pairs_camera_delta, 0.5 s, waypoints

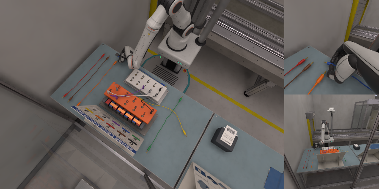R -180 -306 1292, -57 14 81, 26 -90 34, 0, tips 24 50 154, 26 78 156, 9 61 101, -14 57 90, -30 56 81. Base. Camera 1113, 5 -35 -94

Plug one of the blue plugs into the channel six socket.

position x=+1 y=-27 z=-56 rotation rx=-2.5 ry=-4.0 rz=-0.8 thumb thumb_x=+1 thumb_y=+2 thumb_z=+0 index index_x=+1 index_y=-2 index_z=+0 middle middle_x=+0 middle_y=+1 middle_z=-6 ring ring_x=-1 ring_y=+2 ring_z=-6 little little_x=+0 little_y=+2 little_z=-4 | base forward=+0 left=+0 turn_left=+0.0
